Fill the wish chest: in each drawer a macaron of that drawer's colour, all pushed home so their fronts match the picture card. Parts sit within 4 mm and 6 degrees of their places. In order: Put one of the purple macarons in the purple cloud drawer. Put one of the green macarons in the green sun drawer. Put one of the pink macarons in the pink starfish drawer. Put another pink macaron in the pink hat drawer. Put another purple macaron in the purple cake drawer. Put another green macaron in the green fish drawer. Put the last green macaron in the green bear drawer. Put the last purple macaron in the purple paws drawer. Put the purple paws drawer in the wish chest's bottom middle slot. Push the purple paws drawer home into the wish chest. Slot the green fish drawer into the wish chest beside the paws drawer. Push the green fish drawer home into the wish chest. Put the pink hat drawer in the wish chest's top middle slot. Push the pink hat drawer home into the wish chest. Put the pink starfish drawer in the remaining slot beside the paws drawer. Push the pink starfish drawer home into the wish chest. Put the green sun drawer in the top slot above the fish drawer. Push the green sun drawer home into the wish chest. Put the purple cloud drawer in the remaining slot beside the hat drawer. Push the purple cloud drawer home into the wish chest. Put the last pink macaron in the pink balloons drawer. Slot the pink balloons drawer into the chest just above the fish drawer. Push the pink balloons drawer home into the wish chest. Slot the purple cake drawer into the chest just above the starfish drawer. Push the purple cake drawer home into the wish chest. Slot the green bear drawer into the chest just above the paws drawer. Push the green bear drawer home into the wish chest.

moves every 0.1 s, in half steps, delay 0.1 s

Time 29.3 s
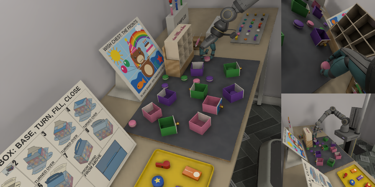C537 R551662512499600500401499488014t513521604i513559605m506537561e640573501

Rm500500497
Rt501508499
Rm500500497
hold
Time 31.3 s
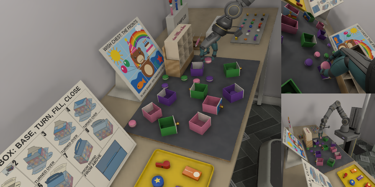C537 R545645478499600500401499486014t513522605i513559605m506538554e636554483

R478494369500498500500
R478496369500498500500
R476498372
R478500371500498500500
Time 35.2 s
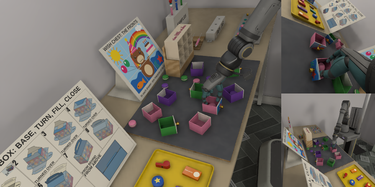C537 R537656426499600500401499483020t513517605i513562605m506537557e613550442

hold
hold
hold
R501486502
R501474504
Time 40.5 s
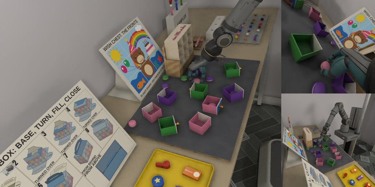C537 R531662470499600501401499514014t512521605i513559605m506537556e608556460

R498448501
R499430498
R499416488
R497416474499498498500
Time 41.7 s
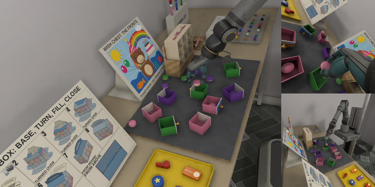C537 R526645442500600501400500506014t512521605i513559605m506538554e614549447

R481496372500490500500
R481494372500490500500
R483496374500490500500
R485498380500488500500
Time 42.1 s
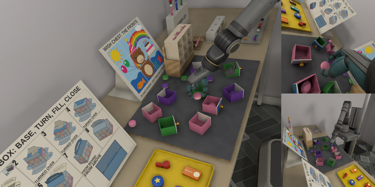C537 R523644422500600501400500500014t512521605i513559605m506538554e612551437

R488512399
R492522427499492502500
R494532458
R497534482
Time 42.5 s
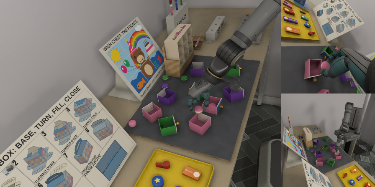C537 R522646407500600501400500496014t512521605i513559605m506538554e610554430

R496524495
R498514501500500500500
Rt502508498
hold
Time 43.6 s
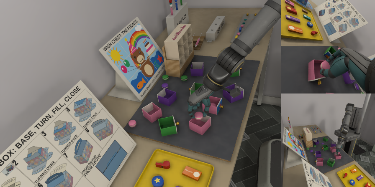C537 R521650405499600501400499495014t514521605i513559605m506538554e608557427

hold
R502504501
R502508501
R502512501
R502514501
R502514499t500508498
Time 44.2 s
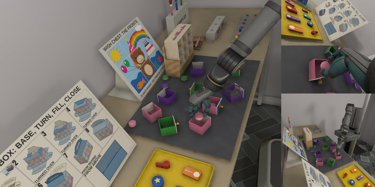C537 R521651405499600501400499495014t514521605i513559605m506538554e608557426

R502516499
R500516500
R500516500
R501514502
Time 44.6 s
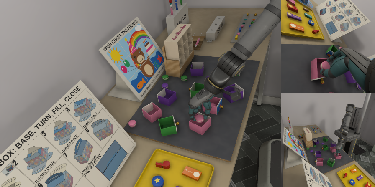C537 R521654405499600501400499495014t513521604i513559605m506538554e607559425

hold
Rt500505499i501495499
R500500500t500501500i500499500
Rt500499500i500501500
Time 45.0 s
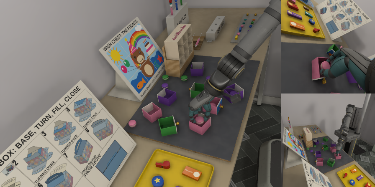C537 R521656405499600501400499495014t513521604i513559605m506538554e606559424

Rt500498500i500502500
Rt500498500i500502500
Rt500498500i500502500
Rt500498500i500501500m500500501
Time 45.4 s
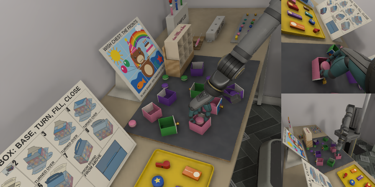C537 R521656405499600501400499495018t513519605i513561605m506538554e606559424

Rm500499503
Rm500499504
hold
hold
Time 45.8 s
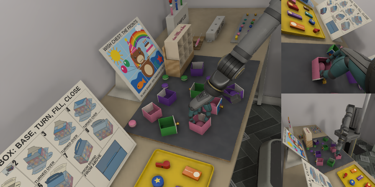C537 R521656405499600501400499495019t513518605i513562605m506537557e606559424

hold
R501486502
R501474504
R500456506m500500501
R496448516t500499500m500500502
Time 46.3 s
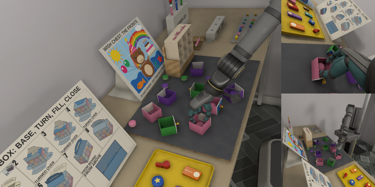C537 R521655405499600501400499495019t513517605i513562605m506537558e607559425

R485456542498504499500m500500503
R474468570498506499500t500498500i500501500m499500503
R463484598500508500500
R459494611500508500500i500502500
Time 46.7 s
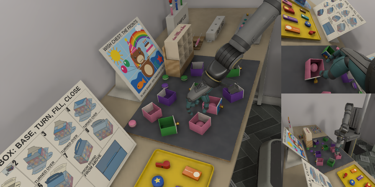C537 R520648409500600500400500496020t513517605i513562605m506537561e608556430

R457498618500510500500t500499500m500500501
R455498621500510500500t500499500
R456500623500510500500i500501500
R458500622500510500500t500498500i500501500
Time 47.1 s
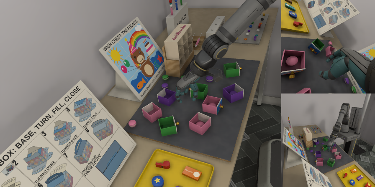C537 R513647426500600500400500501022t513515605i513564605m505537562e604557439

R458500622500510500500
R460498622500510500500t500498500i500501500
R458498622500510500500i500501500
R456498623498510501500i500502500
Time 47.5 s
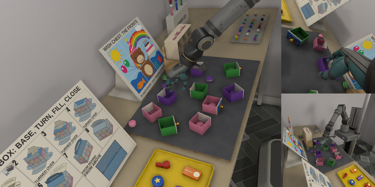C537 R506647444500600501400500506024t513514605i513565605m505537562e600561449

R455498621499510502500t500499500
R457500614499510502500t500499500
R464510593501508502500
R473522568
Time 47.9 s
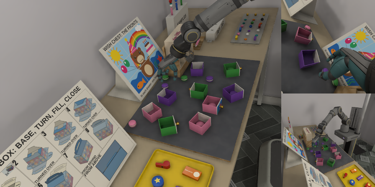C537 R499647462500600500401500511026t513513605i513566605m505537562e597568459

R484530538
R493532519
R498522507
hold
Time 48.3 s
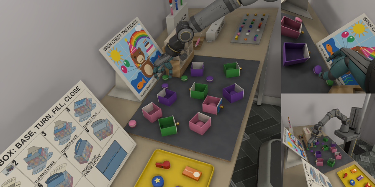C537 R496651471500600500401500514027t513512605i513566605m505537562e594574463

R500504500
hold
hold
hold
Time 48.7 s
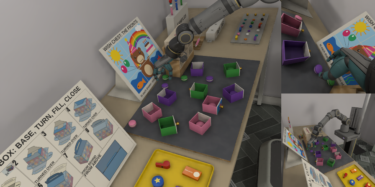C537 R496653471500600500401500514027t513512605i513566605m505537562e594575463

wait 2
R500508500
R502520499
R502534499
R504544499500502500500
R504542499
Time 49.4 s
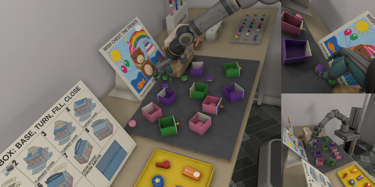C537 R496656471500600500401500514027t513512605i513566605m505537562e593577463

R502538499
hold
R500512500
R501504502
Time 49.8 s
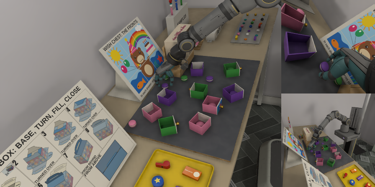C537 R496661471500600500401500514027t513512605i513566605m505537562e592578462

hold
hold
Rt500505500i500495500
hold
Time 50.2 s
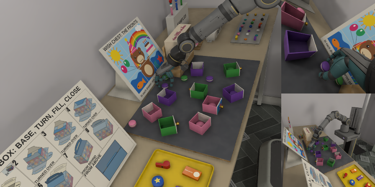C537 R496662471500600500401500514026t513512605i513566605m505537562e591579462

Rt500505500i500495500
Rt500505500i500495500
Rt500505500i500495500
Rt500505500i500495500
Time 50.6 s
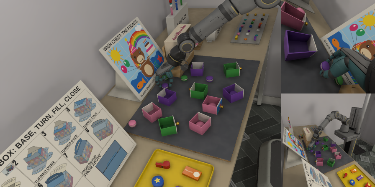C537 R496662471500600500401500514018t513518605i513560606m505537562e591579462

Rt500500499i500499500
Rt500504499i500495499m500500499
Rt501507498i501492498m500500497
hold
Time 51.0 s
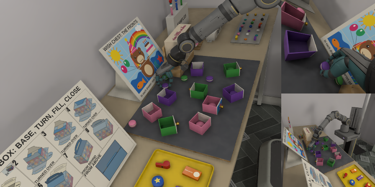C537 R496662471500600500401500514016t513519604i513559606m505537562e591579462

Rm500500497
Rm500500497
Rt500507499
Rm500500497
hold
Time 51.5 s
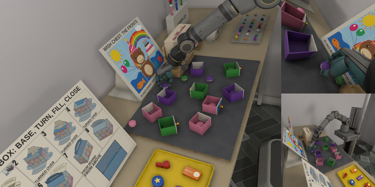C537 R496662471500600500401500514015t513520604i513558605m505537557e591579462

hold
R500488500m500501498
R500474500
R502452499
R502432499
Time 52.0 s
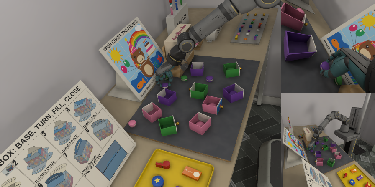C537 R496661471500600500401500514015t512520604i513558605m505538554e592578462

R502418491500498500500
R500414479500496500500
R499432452500490500500
R499454423500484500500
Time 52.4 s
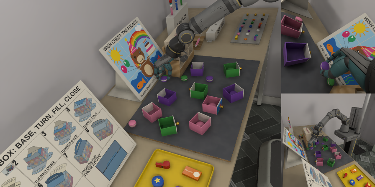C537 R496650470500600501401499514015t512520604i513558605m505538554e594573462

R500476398500480500500e504484476
R500490390500478500500e499490473
R501508408500482500500
R502524433500486500500
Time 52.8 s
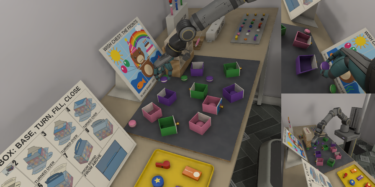C537 R496644456499600501400499505015t512520604i513558605m505538554e595569458

R502534462
R501536483
R501526496
hold
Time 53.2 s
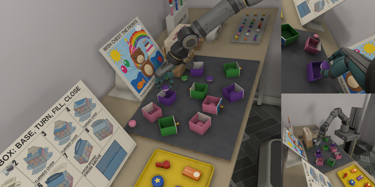C537 R496648448499600501400499499015t512520604i513558605m505538554e594570455

hold
hold
hold
hold
R501504502
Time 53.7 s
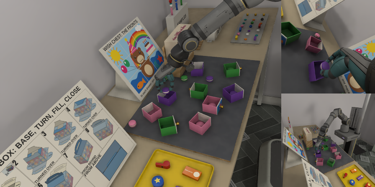C537 R496650448499600501400499499015t512520604i513558605m505538554e594571455

R501508502
R501512502
R499512502t502507499
R499514502
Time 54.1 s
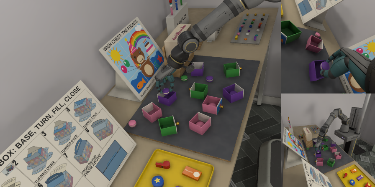C537 R496652448499600501400499499015t512520604i513558605m505538554e593572455

R501514504
R501514504498500499500
R503514503
R503512503
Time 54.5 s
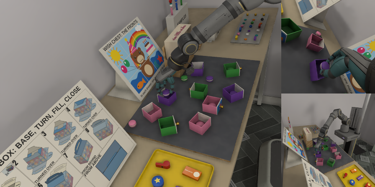C537 R496654448500600500400500499015t514520605i513558605m505538554e592573456

hold
Rt500504499i500496499
Rt500501500i500499500
R501500502t500499500i500501500
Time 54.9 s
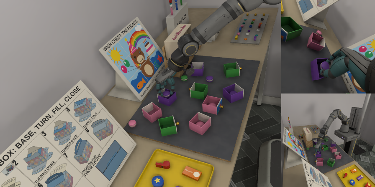C537 R496655448500600500400500499016t514520605i513558605m505538554e592574456

Rt500498500i500502500
Rt500498500i500502500
Rt500498500
Ri500501500m500500501
Ri500501500m500499504
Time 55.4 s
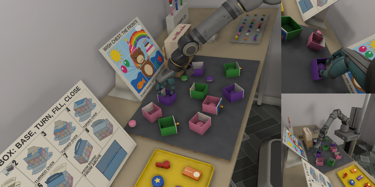C537 R496655448500600500400500499019t513518605i513560605m505538554e592574456

Rm500500505
Rm500500505
Rm500500504
Rm500500502
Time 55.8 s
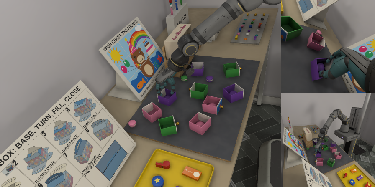C537 R496655448500600500400500499020t513517605i513561605m505537559e592574456

Rt499500500m500500502
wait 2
R501488502m500499501
R501474502
R501456504
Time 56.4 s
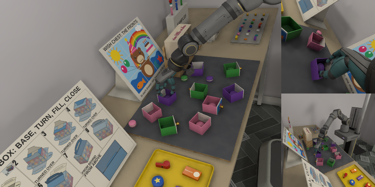C537 R496655448500600500400500499020t513517605i513561605m505537562e592574456

R503446510502502499500t500499500i500501500
R501452527508510498500
R500464546513518496500t500498500i500502500
R500482565520526496500t500499500
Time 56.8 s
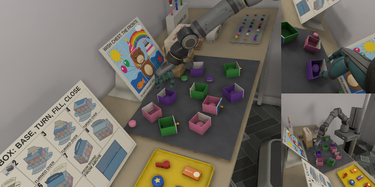C537 R496648450500600502400500501021t512516605i513562605m505536562e594571456

R499492577524532495500t500498500i500502500
R497498584526534495500
R495502585527536494500t500498500i500502500
R493502587527536494500
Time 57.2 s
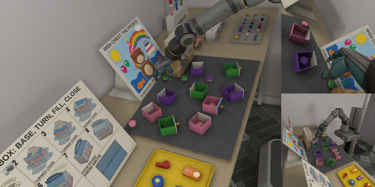C537 R496647462504599513402502517023t512514605i513564605m505536562e594570452

R493504587527536494500t501498500i500502500
R495502587526534495500
R498506580524532495500t500499500
R502514566520526496500
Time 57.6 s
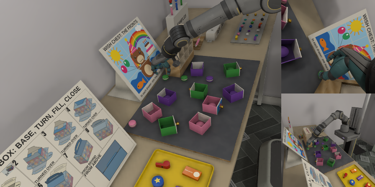C537 R495647475511596525407502535026t513513605i513566605m505536562e590576449

R504526551514518498500
R505532534508510498500
R507532523
R506522513
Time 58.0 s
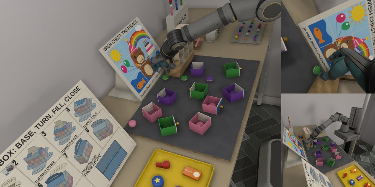C537 R496651483515594531411500545026t513513605i513566605m505536562e587583448

hold
hold
hold
hold
R503508503
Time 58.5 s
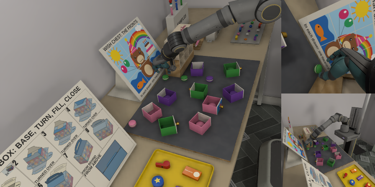C537 R496653484516594531411500545026t513513605i513566605m505536562e587583448

R504520507
R508534512501500502500
R508544514
R508544514
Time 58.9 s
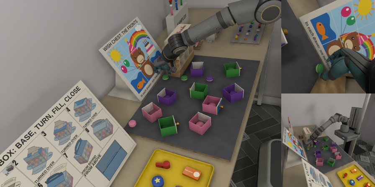C537 R497657485515594531411500545026t513513605i513566605m505536562e586585449

R507536510
R505522509
hold
hold
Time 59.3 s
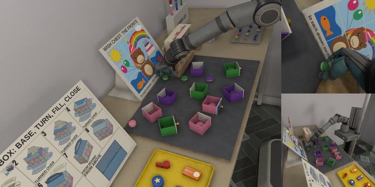C537 R497662487515594531411499545026t513513605i513566605m505536562e586586449

hold
Rt500503500i500497500
Rt500506500i500495500
Ri500495500
Rt500505500i500495500
